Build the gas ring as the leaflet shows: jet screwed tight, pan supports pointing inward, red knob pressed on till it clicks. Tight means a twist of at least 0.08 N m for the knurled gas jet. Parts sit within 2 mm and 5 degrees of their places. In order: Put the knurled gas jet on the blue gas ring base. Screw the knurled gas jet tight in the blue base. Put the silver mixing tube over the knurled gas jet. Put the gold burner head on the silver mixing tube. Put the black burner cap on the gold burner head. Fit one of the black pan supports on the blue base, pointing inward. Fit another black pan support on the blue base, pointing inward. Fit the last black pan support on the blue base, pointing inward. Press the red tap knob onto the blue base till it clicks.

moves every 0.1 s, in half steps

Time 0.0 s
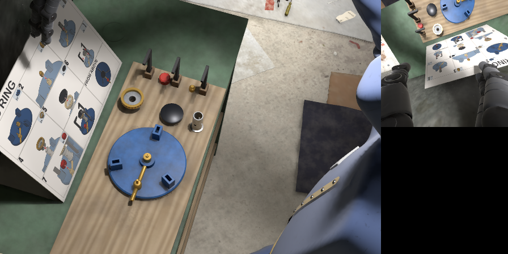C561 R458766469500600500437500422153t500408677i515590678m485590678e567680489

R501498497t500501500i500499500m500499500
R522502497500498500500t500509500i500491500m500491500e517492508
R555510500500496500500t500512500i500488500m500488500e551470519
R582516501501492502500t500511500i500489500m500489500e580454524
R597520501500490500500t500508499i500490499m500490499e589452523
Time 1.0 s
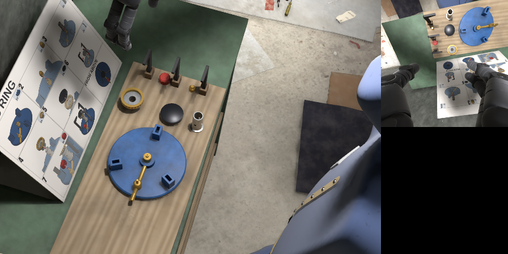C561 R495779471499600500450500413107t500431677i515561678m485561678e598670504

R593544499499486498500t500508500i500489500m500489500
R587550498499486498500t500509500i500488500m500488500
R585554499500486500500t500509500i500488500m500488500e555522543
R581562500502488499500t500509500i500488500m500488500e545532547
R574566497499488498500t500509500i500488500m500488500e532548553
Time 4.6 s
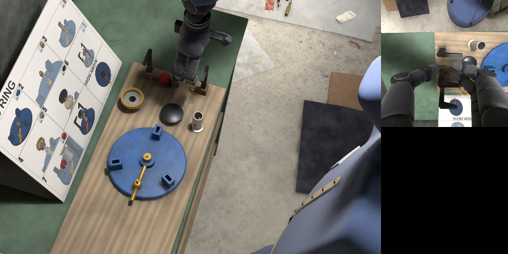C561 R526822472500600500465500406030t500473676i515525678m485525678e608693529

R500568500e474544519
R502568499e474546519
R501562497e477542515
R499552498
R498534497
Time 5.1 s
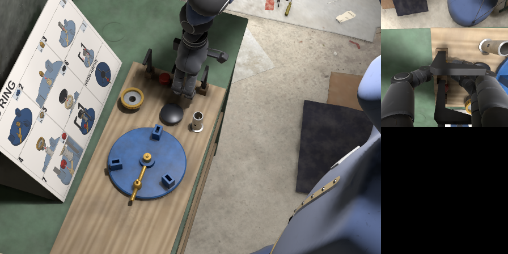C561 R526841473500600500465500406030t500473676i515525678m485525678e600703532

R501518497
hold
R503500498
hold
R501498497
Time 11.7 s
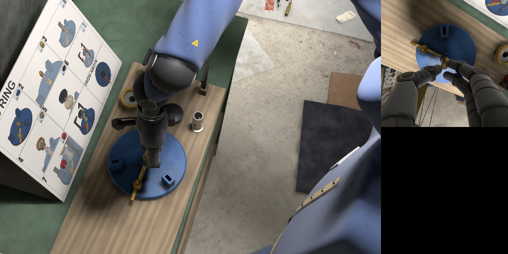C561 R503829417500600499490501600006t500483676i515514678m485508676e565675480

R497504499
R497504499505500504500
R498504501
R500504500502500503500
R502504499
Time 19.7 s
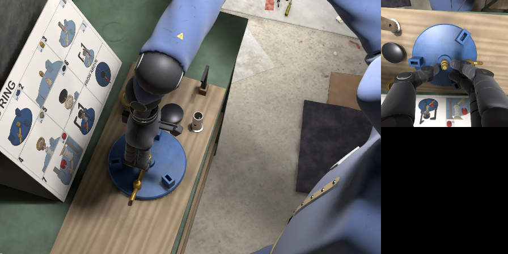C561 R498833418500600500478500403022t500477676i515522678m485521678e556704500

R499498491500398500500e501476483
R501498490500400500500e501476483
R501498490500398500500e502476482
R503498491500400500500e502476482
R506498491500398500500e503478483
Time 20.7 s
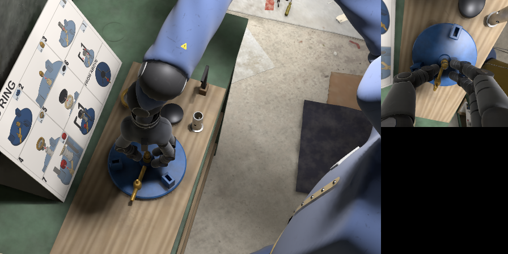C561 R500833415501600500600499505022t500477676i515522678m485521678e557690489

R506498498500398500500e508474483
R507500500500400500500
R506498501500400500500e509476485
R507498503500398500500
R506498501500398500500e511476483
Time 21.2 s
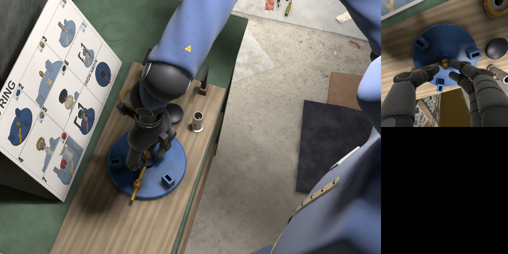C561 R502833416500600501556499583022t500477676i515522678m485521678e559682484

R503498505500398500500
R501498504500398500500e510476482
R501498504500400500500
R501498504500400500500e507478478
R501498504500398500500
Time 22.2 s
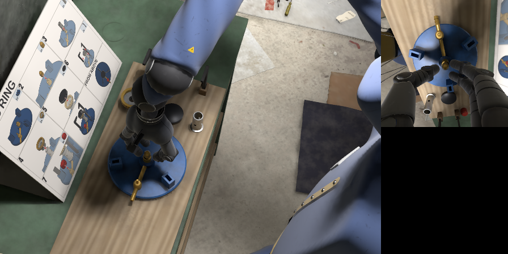C561 R502833419500600500415499553022t500477676i515522678m485521678e563672473

hold
Rt500501500i500498500m500499500
Rt500505500i500494500m500496500
hold
Rt500505500i500494500m500496500
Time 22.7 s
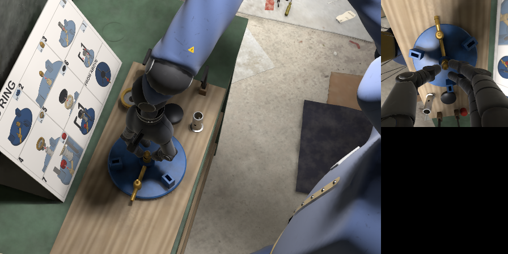C561 R502833419499600500415499553014t500481676i515517679m485518678e563672473

Rt500505500i500498499m500496500
Ri500499499m500496500
Rt500499500i500498499m500499500
R501498497500530500500t500502499i500495499m500499500e497508507
R501498494500570500500t500505498i500493498m500498499
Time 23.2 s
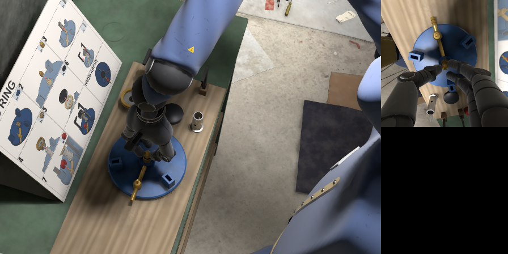C561 R502833419500600500424499565010t500483676i515516678m485515678e563672474

R502500492500594500500t500507497i500493498m500497498
R502500492500600500500t500507497i500494498m500496498e490526525
R501498490500602500500i500493498
R498496489500602500500
R498498489500600500500e489526524
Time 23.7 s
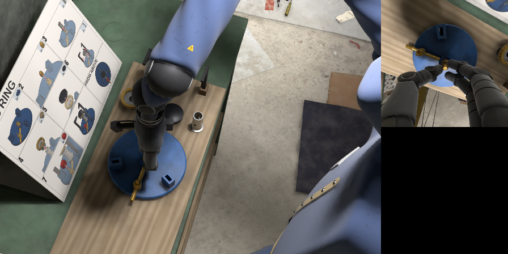C561 R502833417500600500495500600006t500485676i515515678m485511676e561678481

R496498491500602500500e489524519
R495496492502602499500e489526519
R495498492500600500500e489530524
R494498494500602500500e489530524
R495498496500602500500e489530524
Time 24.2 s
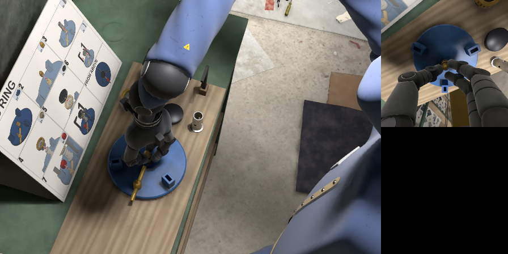C561 R501833416501600500582500557006t500486676i515516679m485511676e559685486

R495498496500602500500
R493498497500602500500
R493500497502600499500e491530520
R494500499502602499500
R494498499500602500500i500491497e494528520
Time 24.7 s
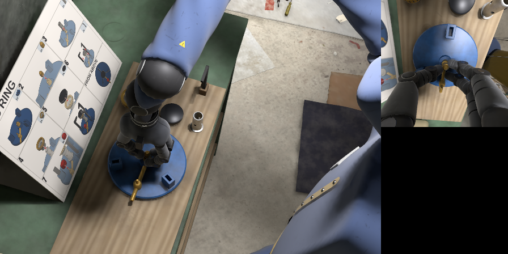C561 R499833416501600500595499469006t500486675i515516679m485511676e557692492

R496500501500602500500
R497500502500600500500
R497500502500600500500e497530521
R498498501500602500500
R499498503502602499500
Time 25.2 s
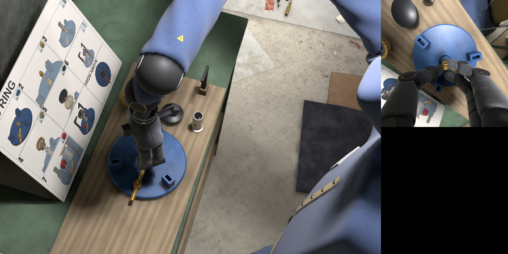C561 R499833417500600499533499405006t500486675i515516679m485511676e556700498

R499500503502602499500e496528519
R499498503503600501500
R501498502501602502500e499528520
R502500503500602500500
R505500504500602500500e500526519
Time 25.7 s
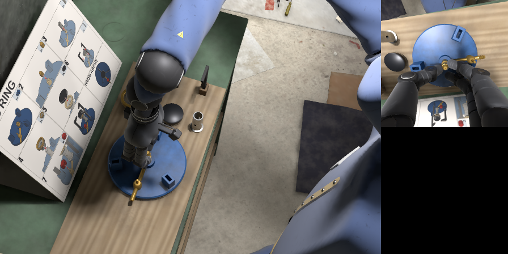C561 R499833419500600499444499417006t500485676i515515679m485511676e556707503

R506500501500602500500
R506498501500600500500e500522514
R506498501500598500500
R504498499502570499500
hold
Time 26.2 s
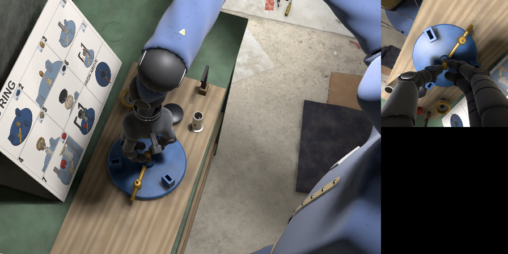C561 R500833419500600500402500478006t500485676i515515679m485511676e555712506

R501500497500506500500
hold
Rt500505499i500492497
Rt500502500i500497499
Rt500499500i500501500
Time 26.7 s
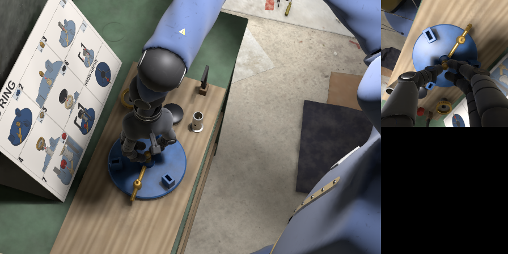C561 R500833419500600499402499479006t500485676i515516679m485511676e555713507

Rt500498500i500502500m500502500
Rt500497500i500503500m500504500
Rt500496500i500504500m500505500
R501498497t500495500i500505500m500506501
Rm500506501
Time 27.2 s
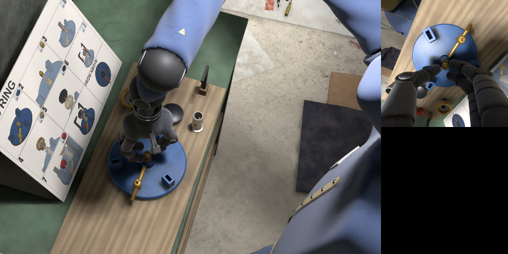C561 R500833419500600499402499479017t500480676i515521679m485517676e555713507

Rt500497500i500502499m500505501
Rm500504501
Rm500502501
R498498497502472499500e501490494
R495498496501434502500m500501501
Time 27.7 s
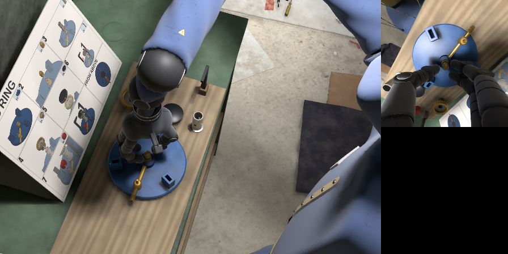C561 R500833419500600500406500465022t500478676i515522678m485521678e555712506

R493498497501410502500e502480489
R495498496500404500500
R494498494500402500500e500480486
R496498493500400500500e502478484
R496496491500400500500e501478483
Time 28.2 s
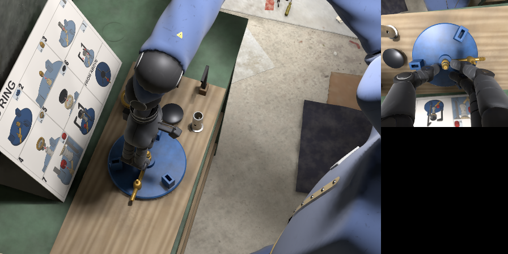C561 R498833419500600499467499406022t500478676i515522678m485522678e556706502

R498498489500398500500e498480482
R498498489500398500500e499478484
R499496491500398500500e501476483
R502498492500398500500e501476480
R503498491501400502500
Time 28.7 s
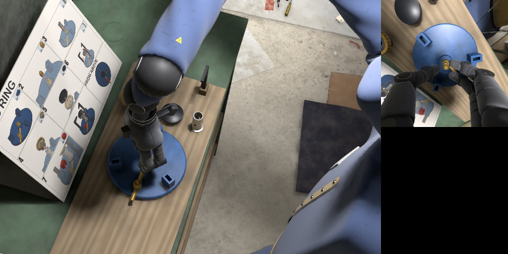C561 R498833417501600500555499417022t500478676i515522678m485522678e556699496

R505498490500398500500
R505498492500398500500e503476483
R506498494500398500500e507472481
R508498495500400500500e508474483
R507498496500398500500e507476486
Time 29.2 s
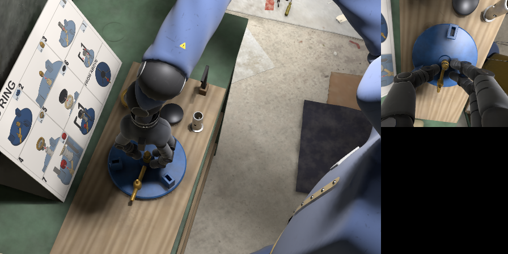C561 R500833416501600500600499493022t500478676i515522678m485522678e557692491

R505498497500398500500e506476484
R506498498500398500500
R507498500500400500500e509474485
R508498502500398500500
R507498503500398500500e510474482
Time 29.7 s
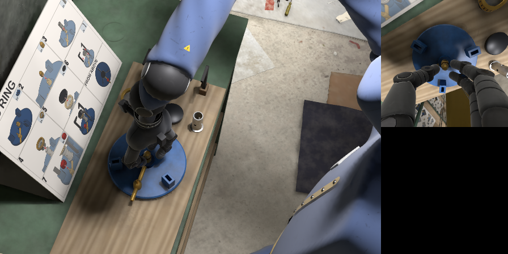C561 R501833416500600501565499576022t500478676i515522678m485522678e559684486

R506498501500400500500
R504496502500398500500e511476481
R502498503500398500500
R502498506500398500500e510476482
R501496504500400500500
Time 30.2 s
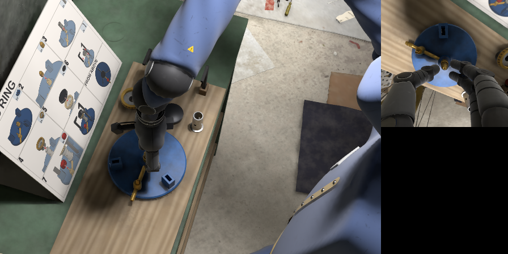C561 R502833418500600501479499598022t500478676i515522678m485522678e561678480

R499496503500400500500e507478478
R498498504500398500500
R496498505500398500500e505480475
R497498502500424500500
R497498499500462500500
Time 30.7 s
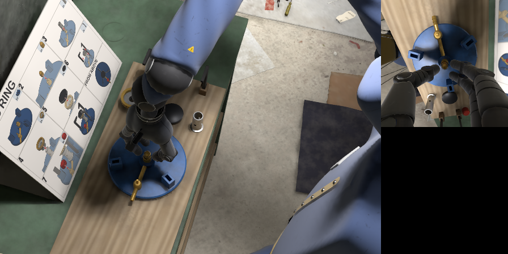C561 R501833419499600500415499553022t500478676i515522678m485522678e563672474

R499498498
hold
Rm500499500
Rt500504500i500496500m500495500
hold
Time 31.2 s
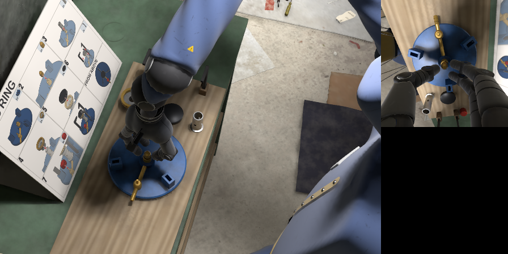C561 R501833419500600500415499553019t500479676i515521678m485519678e563672474

Ri500496501m500495500
Rt500504501i500495500m500495500
Rt500504501i500495500m500495500
Rt500504501i500495500
Rt500501499i500498499m500499499
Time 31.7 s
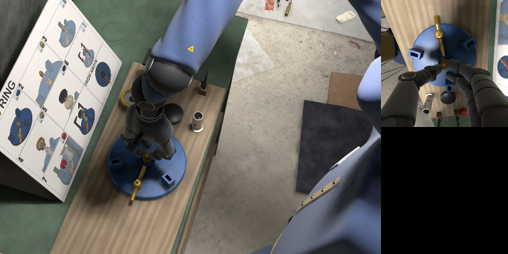C561 R501833419500600500415499553009t500483678i515516679m485513678e563672474

Rt500504497i500496498m500498498
Rt500505497
Rm500498499
R502498496500526500500t500505498
R503498493500566500500t500506498i500495498m500498500
R505498492500592500500i500494498m500497500e492522524
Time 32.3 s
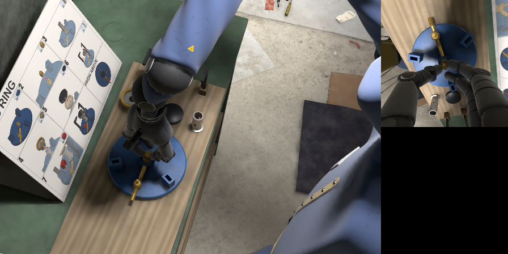C561 R502833419500600500428500570006t500484676i515515678m485511676e563673476

R503498491500600500500t500506498e493522522
R502498492500602500500i500494498e491526523
R502498492500602500500t500506498i500493498
R499498491500602500500
R499500491502602499500e488528522
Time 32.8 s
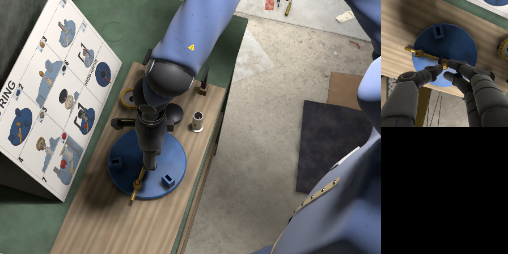C561 R502833417500600500512500599005t500485676i515515678m485508676e561680483

R496498491502600499500e488526518
R496498491500602500500e489526519
R495498492500602500500e489528524
R494498494500600500500e490530521
R494500494500602500500e490532521
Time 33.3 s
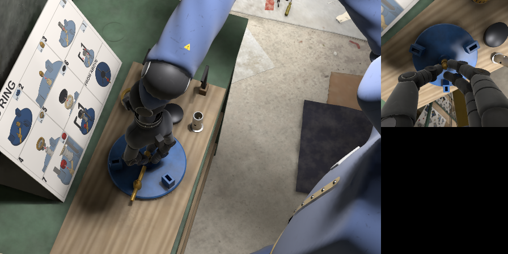C561 R501833416500600500581500559004t500485676i515515678m485508676e559686487

R495500496500602500500e491532523
R495498496500602500500
R494498499502602499500e490532521
R494498499502602499500
R496500501500602500500e494528520
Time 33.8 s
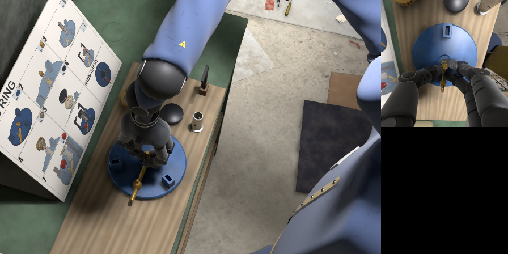C561 R499833416501600500592499462004t500485676i515515678m485508676e556694493

R497500502500600500500
R497498502500600500500
R498500504500602500500e495532522
R499500503500602500500
R499500503502602499500e495530518
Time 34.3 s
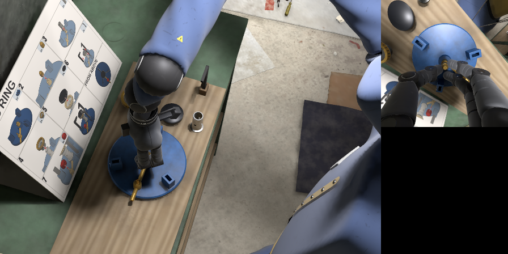C561 R498833417500600499535499406004t500485676i515515678m485508676e556701499

R501500504502602499500
R502500503500602500500e499526517
R502500503500602500500
R504500502500602500500
R506500501500602500500e499528517
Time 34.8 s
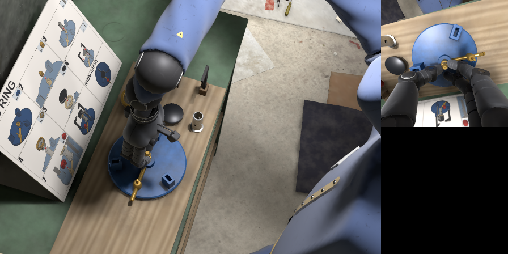C561 R499833419500600499438499421004t500485676i515515678m485508676e556708504

R506500501500600500500
R507500500502598499500e499520513
R504500499502572499500
R503500498502536499500
hold
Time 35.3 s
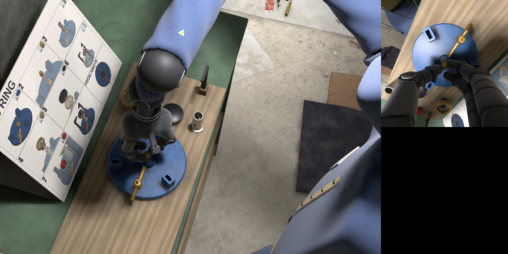C561 R500833419500600500402500478004t500485676i515515678m485508676e555712506

hold
Rt500505498i500492497
Rt500502499i500496499
Rt500499500i500501500
Rt500498500i500502500m500502500
Rt500497500i500503500m500504500
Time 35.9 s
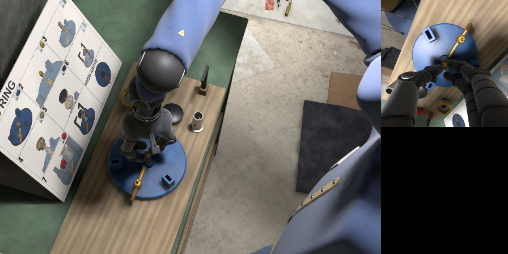C561 R500833420500600500402500479006t500484676i515516678m485508676e555712506

Rt500496500i500503500m500505500
Rt500494500i500506500m500510501
Ri500504499m500509501
Rm500508501
Ri500500499m500504501
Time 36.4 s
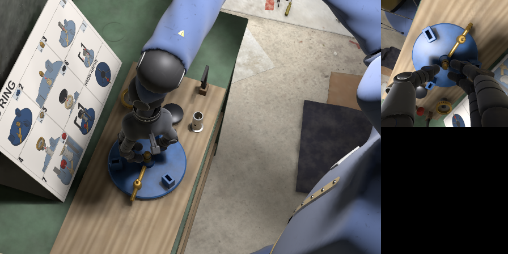C561 R500834420500600500402500479021t500478676i515522678m485519677e555712506

Ri500500501
R498498497500476500500i500500501
R495498496500438500500m500501500
R494496494500410500500e502482492
R496496493500400500500e504474488
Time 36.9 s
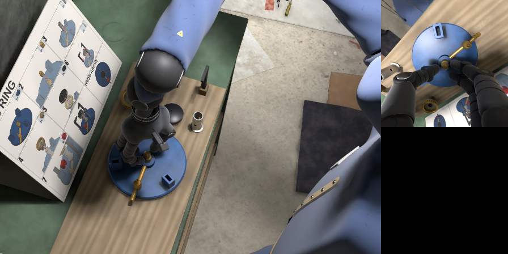C561 R499833419500600500417500445022t500477676i515522678m485521678e555710504

R495498492500398500500e501478487
R497500492500398500500e501480487
R496498491498398501500e503478486
R499496491500398500500
R499496491500398500500
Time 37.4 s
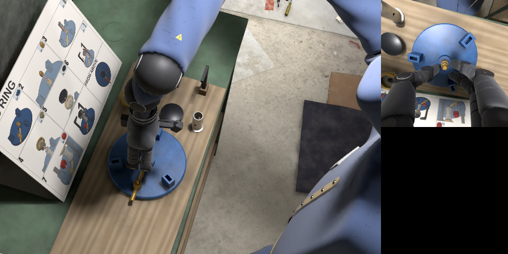C561 R498833418500600499494499400022t500477676i515522678m485522678e555703500

R502498492500400500500e503478486
R502500492500398500500
R505498492501398502500e503474483
R503498491498398501500e504474481
R506498494500398500500
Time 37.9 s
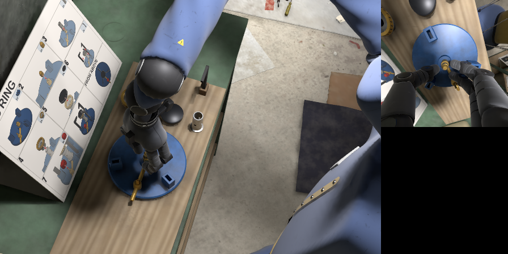C561 R499833416500600500570500428022t500477676i515522678m485522678e556696494

R506498494500398500500
R506498494500398500500e505478485
R507498496500400500500e507474481
R507496496500398500500e509472480
R506498498500398500500e508474483
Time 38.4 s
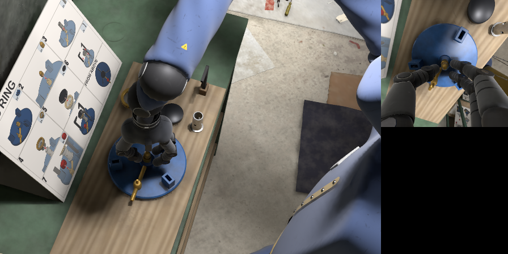C561 R500833416501600500598499521022t500477676i515522678m485522678e557689489

R506496501500398500500
R507496503500398500500
R507498503500398500500e511476483
R506498501500398500500
R504498502500398500500e509474480
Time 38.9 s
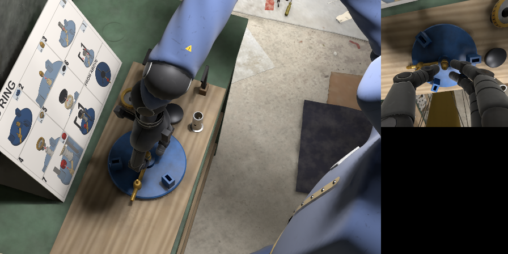C561 R502833417500600501542499591022t500477676i515522678m485522678e560682484

R504498502500400500500
R502498503500400500500e509478480
R501498504500400500500
R498498504500398500500e507478478
R498498504500398500500
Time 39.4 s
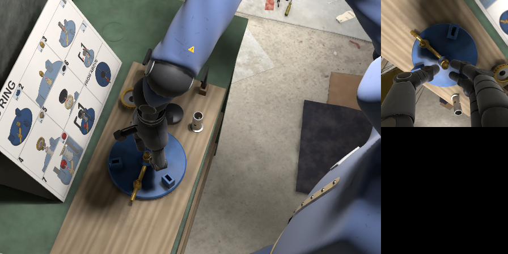C561 R502833418500600501453499588022t500477676i515522678m485522678e562675478

R497498502500398500500
R498498501500424500500e502486482
R499498498500464500500
hold
hold
